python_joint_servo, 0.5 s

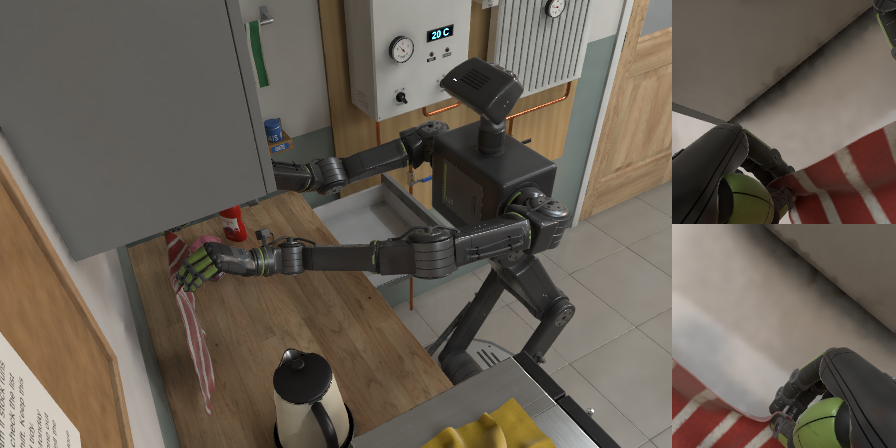R joints 82 9 -35 52 17 -43 23, 808 -134 1289, 73 7 -68, 68 6 73, 0, tips 16 45 122, 22 57 125, 4 56 124, -13 52 122, -27 54 109. L joints 104 6 -114 51 -8 -46 120, 809 41 1286, 94 -2 -35, -35 2 -94, 0, tips 15 -49 121, 24 -53 126, 5 -53 124, -13 -47 122, -27 -50 109. Torso joints 467. Base. Camera 798 879 2002, -28 -73 -62, -90 43 -9
right.servo_j([1.438, 0.162, -0.602, 0.899, 0.289, -0.745, 0.399])
right.gripper.move(0.000)
right.move_thumb(0.016, 0.045, 0.122)
right.move_index(0.022, 0.057, 0.125)
right.move_middle(0.004, 0.056, 0.124)
right.move_ring(-0.013, 0.052, 0.122)
right.move_little(-0.027, 0.054, 0.109)
left.servo_j([1.810, 0.107, -1.997, 0.888, -0.148, -0.797, 2.093])
left.gripper.move(0.000)
left.move_thumb(0.015, -0.049, 0.121)
left.move_index(0.024, -0.053, 0.126)
left.move_middle(0.005, -0.053, 0.124)
left.move_ring(-0.013, -0.047, 0.122)
left.move_little(-0.027, -0.050, 0.109)
torso.move(0.467)
base.move(0.000, 0.000, 0.000)

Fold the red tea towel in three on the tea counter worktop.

right.servo_j([1.413, 0.177, -0.601, 0.957, 0.284, -0.778, 0.411])
right.move_thumb(0.017, 0.056, 0.117)
right.move_index(0.020, 0.048, 0.121)
right.move_middle(0.004, 0.053, 0.123)
left.servo_j([1.812, 0.129, -1.994, 0.939, -0.140, -0.821, 2.077])
left.move_thumb(0.018, -0.068, 0.111)
left.move_index(0.020, -0.036, 0.118)
left.move_middle(0.005, -0.047, 0.121)
left.move_little(-0.027, -0.049, 0.109)
